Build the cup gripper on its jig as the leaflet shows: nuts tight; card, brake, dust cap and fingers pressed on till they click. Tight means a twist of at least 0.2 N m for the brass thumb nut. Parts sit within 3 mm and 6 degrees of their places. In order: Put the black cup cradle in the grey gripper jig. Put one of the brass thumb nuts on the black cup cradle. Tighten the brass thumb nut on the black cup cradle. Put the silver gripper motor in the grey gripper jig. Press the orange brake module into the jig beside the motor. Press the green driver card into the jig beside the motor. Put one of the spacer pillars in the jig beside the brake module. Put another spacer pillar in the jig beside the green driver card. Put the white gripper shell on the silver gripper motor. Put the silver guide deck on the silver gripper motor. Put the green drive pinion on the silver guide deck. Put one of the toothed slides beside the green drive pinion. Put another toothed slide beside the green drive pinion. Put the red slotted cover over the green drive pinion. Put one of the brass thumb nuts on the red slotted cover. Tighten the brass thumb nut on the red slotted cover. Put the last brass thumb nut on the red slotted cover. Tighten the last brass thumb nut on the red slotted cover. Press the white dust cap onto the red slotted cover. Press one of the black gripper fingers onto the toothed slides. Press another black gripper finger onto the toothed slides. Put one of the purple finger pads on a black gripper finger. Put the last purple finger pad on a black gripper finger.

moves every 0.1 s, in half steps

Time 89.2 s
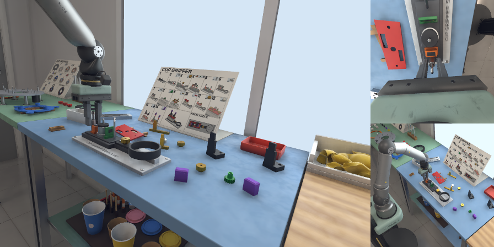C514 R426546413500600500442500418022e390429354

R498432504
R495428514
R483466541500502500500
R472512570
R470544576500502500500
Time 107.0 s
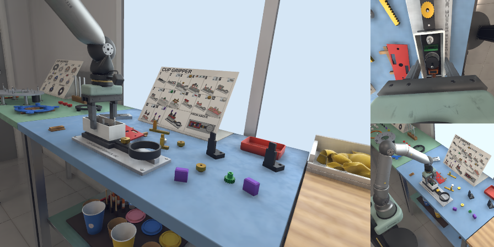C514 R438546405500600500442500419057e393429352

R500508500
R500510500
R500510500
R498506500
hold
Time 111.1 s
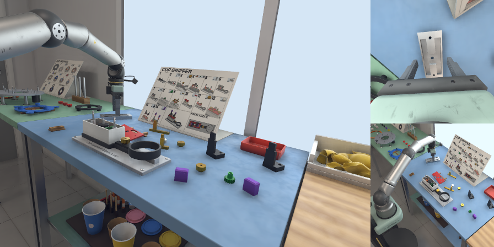C514 R420553490500600500546500411076e399477403

hold
hold
R500512500500498500500
R500524500
R500530500
R500526500
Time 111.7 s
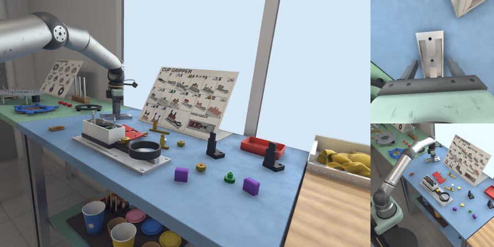C514 R419558490500600500547500412076e400479404

R500516500
hold
hold
R500500500500500500460
R500500500500500500460
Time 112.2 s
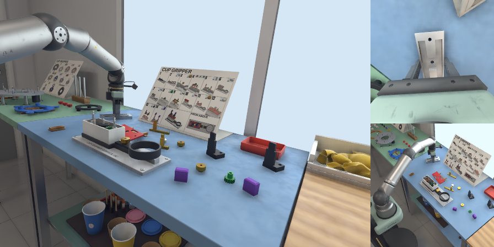C514 R419559490500600500547500412058e400479404

R500500500500500500460
R500500500500500500490
R500500500500500500490
R500500500500500500490
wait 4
R502484494500502500500
R505466482500506500500
R510456457500518500500
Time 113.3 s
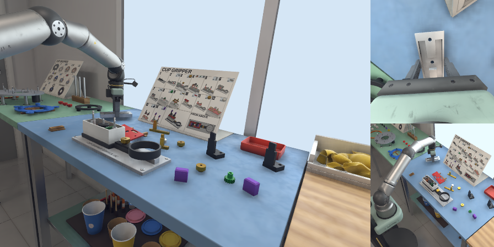C514 R420556488500600500545500411058e400476402

R514458431500526500500
R519460413500532500500
R522462407500534500500
R520462405498534500500
R520462407498534502500
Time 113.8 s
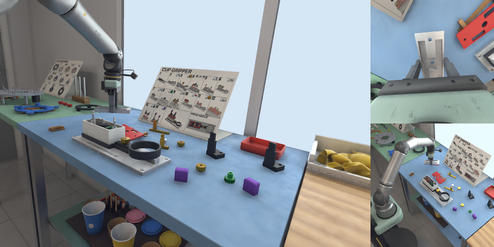C514 R425544462500600500513500401058e399452385

R522462407498534500500
R520464407500534500500
R520462405500536500500
R522462407498536502500
R520464409498534502500
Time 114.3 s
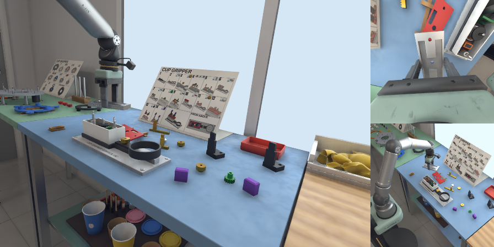C514 R431536439500600500482500402058e395436366

R520466407500534500500
R522470405500536500500
R522478405498536500500
R519490411498532500500
R516498423498528500500
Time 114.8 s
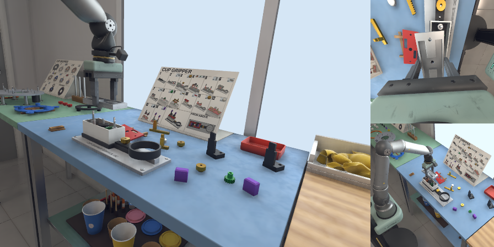C514 R437529410500600500448500414058e390427348

R512512447498520500500
R506520470500510500500
R503516488500504500500
R502506498
R500502500
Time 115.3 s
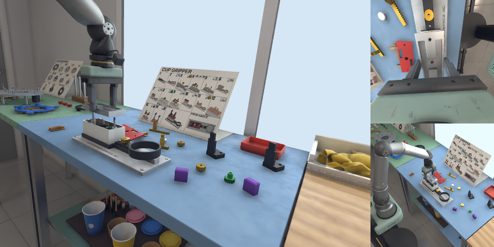C514 R438533405500600500442500419058e389426346

hold
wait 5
R500500500
R500502500
R500504500
R500506500
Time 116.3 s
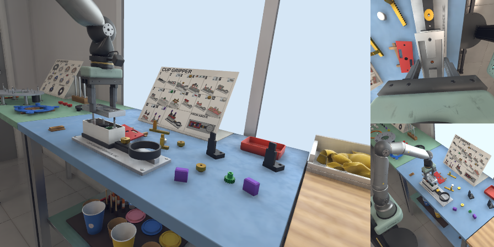C514 R438534405500600500442500419058e390426346

R500508500
R500508500
R500508500
R498508500
R498508500
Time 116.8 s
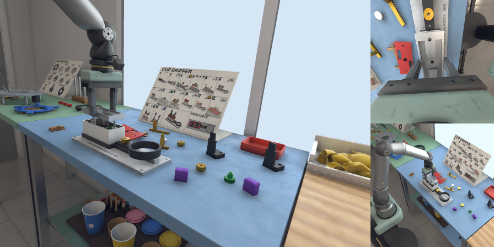C514 R438536405500600500442500419058e390427347

R500508500
R500508500
R500508500
R500508500
R500510500
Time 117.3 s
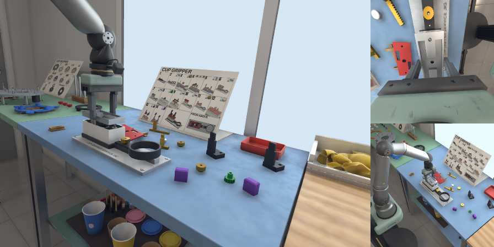C514 R438539405500600500442500419058e391427349

R500510500
R500508500
R500508500
R500508500
R500506500
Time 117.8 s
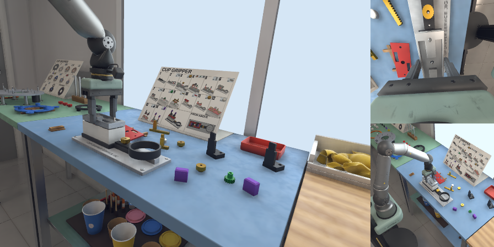C514 R438542405500600500442500419058e392428350

hold
hold
R500500500500500500510
R500500500500500500508
hold
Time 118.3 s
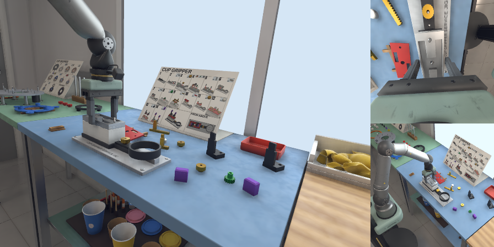C514 R438542405500600500442500419066e392428350

hold
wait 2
R502480498
R510460495
R536452483
R565456469500500500464
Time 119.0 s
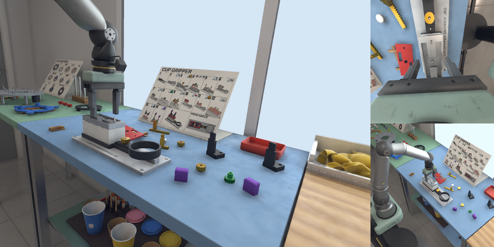C514 R440537404500600500442500418066e391427347

R582472461
R590494457
R592512455498502500500
R592520453
R590522455
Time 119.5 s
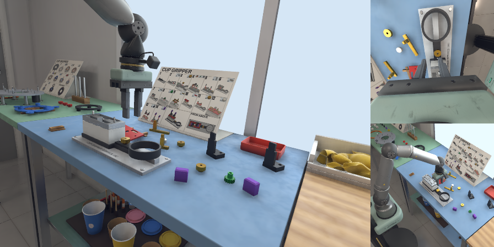C514 R466534391500600500441500419030e401430348

R590524457
R592524457
R592524457e564530501
R590524455
R590524455
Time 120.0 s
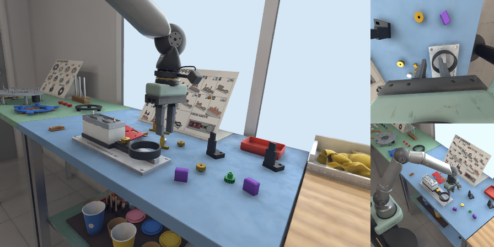C514 R492541379500600500441500419030e418438350

R590526457
R590526457500502500500
R590524457
R588524457
R584522459
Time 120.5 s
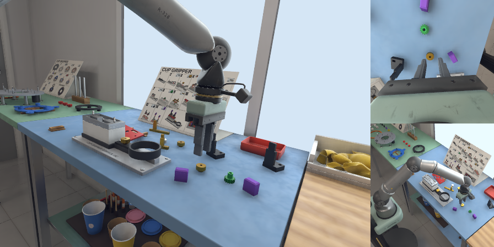C514 R517547367499600500441499420030e437452349

R577520464
R561516471
R542512479
R523506490
R510502495
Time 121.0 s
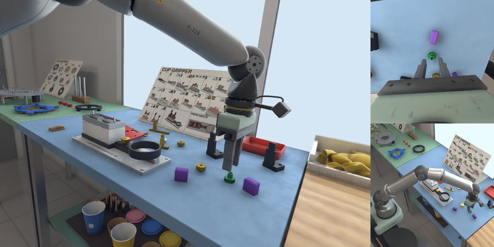C514 R532551359499600500441499420030e448463346

hold
hold
hold
hold
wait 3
R500512500
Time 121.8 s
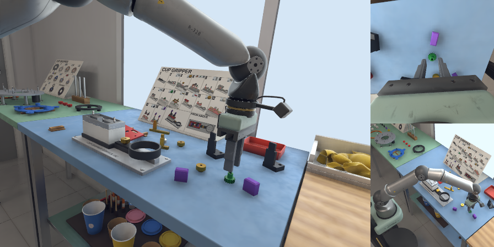C514 R532552359500600500441500420030e448463346

R500524500
R500526500
R500522500
R500516500
R500508500
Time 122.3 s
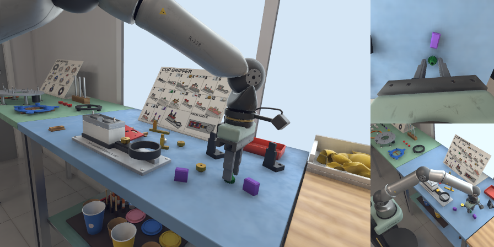C514 R532557359500600500441499420030e449465347

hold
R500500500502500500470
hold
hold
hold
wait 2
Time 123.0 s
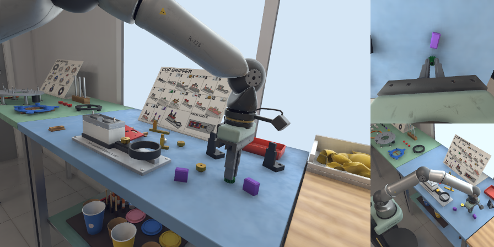C514 R532557359500600501441500420012e449465346

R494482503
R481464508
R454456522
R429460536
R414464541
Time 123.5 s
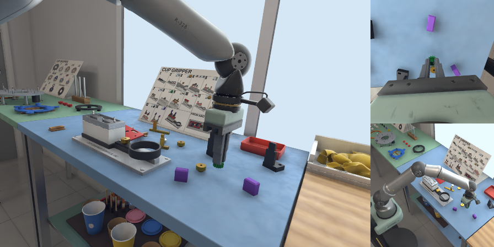C514 R525550363500600501441500420012e441455348

R408466543
R408468545
R408470547
R408472545
R406470544500498502500
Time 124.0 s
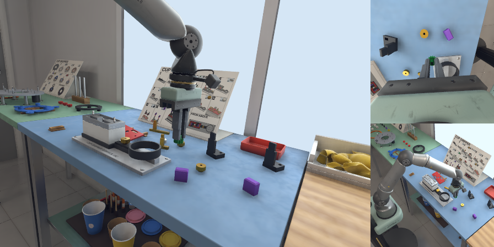C514 R497540377500600501441501420012e421439350

R408470545
R408470545
R408472545
R408472545
R408472545
